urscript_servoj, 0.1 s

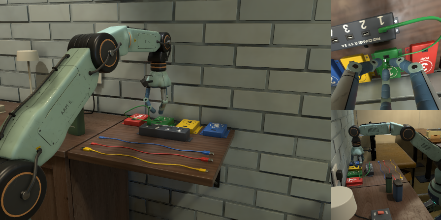R joints 15 32 47 3 88 -55, 604 -145 875, -2 -1 -100, 75 66 -2, 19, tips 0 -18 147, 15 9 147, -15 9 146. Torso joints 31. Base. Camera -418 -411 1159, 94 22 -26, 23 -97 1
servoj([0.2555, 0.5556, 0.8289, 0.0452, 1.5374, -0.9662])
rq_move(221)
set_thumb([0.000, -0.018, 0.147])
set_index([0.015, 0.009, 0.147])
set_middle([-0.015, 0.009, 0.146])
set_torso([0.031])
set_base([0.000, 0.000, 0.0000])

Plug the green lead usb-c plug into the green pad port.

servoj([0.2591, 0.5427, 0.8593, 0.0554, 1.5089, -1.1056])
set_thumb([0.000, -0.017, 0.147])
set_middle([-0.016, 0.009, 0.147])
